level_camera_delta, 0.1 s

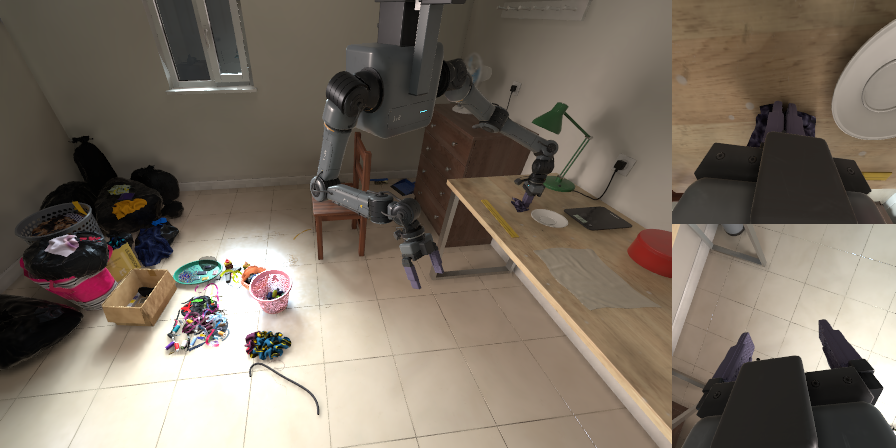R 271 644 596, 34 82 -46, -80 0 -59, 94. L 951 794 1221, 0 100 0, -14 0 -99, 8. Base. Camera 1607, 0 60 80, 100 0 0

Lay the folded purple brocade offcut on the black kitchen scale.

R499500500 L497504500500500500495 B500500500
